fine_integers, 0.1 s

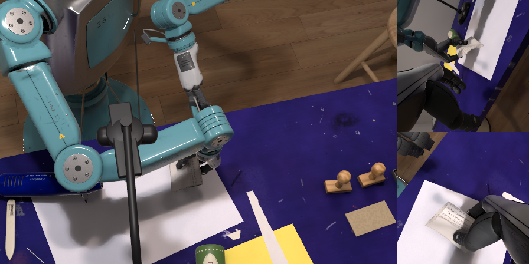R 464 -185 805, -55 -37 -75, 62 42 -66, 0, tips 16 39 123, 21 53 125, 4 55 125. L 406 -2 834, 37 22 -90, -62 78 -6, 59, tips 15 -10 124, 21 -84 126, 4 -85 125. Camera 720 -727 2065, -19 45 -88, 87 50 7
46371,-18528,80493,-12478,-23491,8871,25,1552,3871,12299,2116,5272,12468,410,5520,12472,40635,-191,83440,-9110,25474,1222,5936,1528,-984,12450,2109,-8384,12551,420,-8454,12513

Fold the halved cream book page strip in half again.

47200,-18148,78703,-12504,-23443,9020,4,1558,4180,12208,2094,5018,12375,411,5483,12375,39824,-4684,83240,-8435,25689,1065,5919,1506,-957,12449,2108,-8344,12570,420,-8438,12511
